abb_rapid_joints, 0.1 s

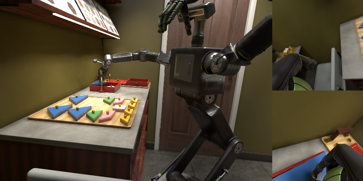R joints 115 82 -125 71 55 -67 86, 421 -733 946, 11 -7 -99, 7 -99 7, 2, tips 15 34 124, 16 57 126, 6 45 63, -10 43 56, -22 42 51. L joints 7 130 38 112 122 -79 43, 342 253 1276, 0 0 -100, -100 0 0, 96, tips 15 12 123, 21 -106 124, 4 -106 125, -13 -107 122, -28 -104 102. Torso joints 401. Base. Camera 705 789 1196, -38 -90 -22, -93 38 4
T_ROB_R: MoveAbsJ [115.1,82.3,-125.3,70.9,55.5,-67.1,86.4], vmax, fine, tool0;
T_ROB_R: g_MoveTo 1.6;
T_ROB_R: Set_thumb [15.4,34.2,124.5];
T_ROB_R: Set_index [15.8,57.0,126.0];
T_ROB_R: Set_middle [6.3,44.6,63.1];
T_ROB_R: Set_ring [-10.5,42.6,56.2];
T_ROB_R: Set_little [-21.8,41.5,51.1];
T_ROB_L: MoveAbsJ [7.0,130.4,38.3,112.5,122.4,-78.5,42.6], vmax, fine, tool0;
T_ROB_L: g_MoveTo 96.0;
T_ROB_L: Set_thumb [15.0,12.0,123.1];
T_ROB_L: Set_index [21.1,-105.7,124.2];
T_ROB_L: Set_middle [4.0,-106.2,125.3];
T_ROB_L: Set_ring [-12.6,-106.9,121.5];
T_ROB_L: Set_little [-28.2,-104.4,102.2];
Set_torso [400.5];
Set_base [0.0,0.0,0.0];

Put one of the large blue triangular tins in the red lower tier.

T_ROB_R: MoveAbsJ [114.3,82.5,-125.5,71.2,55.0,-66.2,87.6], vmax, fine, tool0;
T_ROB_R: g_MoveTo 0.0;
T_ROB_R: Set_thumb [16.9,48.3,119.3];
T_ROB_R: Set_index [18.8,41.8,119.7];
T_ROB_R: Set_middle [6.3,44.7,63.1];
T_ROB_R: Set_ring [-10.7,42.9,55.9];
T_ROB_R: Set_little [-21.3,41.5,51.1];
